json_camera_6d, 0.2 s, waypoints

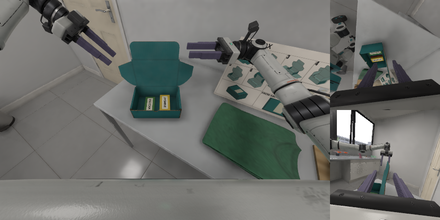R 106 -243 447, -100 0 0, 0 -81 58, 61. L -236 -226 474, 62 46 64, 1 -81 58, 57. Base. Head 0 54. Camera 491, 0 -58 -81
{"right": {"position": [0.106, -0.243, 0.447], "rotation": [0.003, -0.585, -0.811, -0.003, -0.811, 0.585], "gripper": 0.061}, "left": {"position": [-0.236, -0.226, 0.474], "rotation": [-0.788, 0.354, 0.504, 0.009, -0.812, 0.584], "gripper": 0.057}, "base": [0.000, 0.000, 0.000], "head": [0.001, 0.948]}

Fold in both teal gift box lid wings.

{"right": {"position": [0.084, -0.244, 0.447], "rotation": [0.001, -0.582, -0.813, -0.001, -0.813, 0.582], "gripper": 0.061}, "left": {"position": [-0.219, -0.213, 0.492], "rotation": [-0.791, 0.359, 0.496, -0.003, -0.813, 0.583], "gripper": 0.057}, "base": [0.000, 0.000, 0.001], "head": [-0.001, 0.948]}
